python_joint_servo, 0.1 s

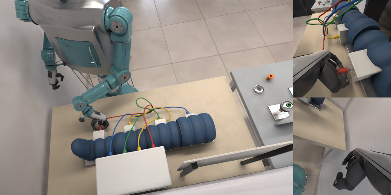R joints -42 21 -12 139 -10 -68 36, 184 -232 871, -17 3 -99, 97 -17 -17, 16, tips 17 25 106, 17 69 108, 7 44 74. L joints 18 -2 -41 79 -22 -102 172, 425 127 836, 58 0 -81, 47 -81 34, 5, tips 18 -33 106, 19 -59 109, 7 -45 63. Torso joints 429. Base. Camera 665 547 1928, -41 -16 -90, -22 97 -7
right.servo_j([-0.739, 0.363, -0.208, 2.418, -0.175, -1.180, 0.635])
right.gripper.move(0.016)
right.move_thumb(0.017, 0.025, 0.106)
right.move_index(0.017, 0.069, 0.108)
right.move_middle(0.007, 0.044, 0.074)
left.servo_j([0.308, -0.036, -0.708, 1.378, -0.377, -1.773, 2.996])
left.gripper.move(0.005)
left.move_thumb(0.018, -0.033, 0.106)
left.move_index(0.019, -0.059, 0.109)
left.move_middle(0.007, -0.045, 0.063)
torso.move(0.429)
base.move(0.000, 0.000, 0.000)

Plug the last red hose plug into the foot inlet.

right.servo_j([-0.737, 0.362, -0.209, 2.417, -0.175, -1.181, 0.634])
right.move_thumb(0.016, 0.025, 0.106)
left.servo_j([0.334, -0.028, -0.711, 1.360, -0.331, -1.780, 2.996])
left.gripper.move(0.000)
left.move_thumb(0.021, -0.047, 0.099)
left.move_index(0.022, -0.043, 0.098)
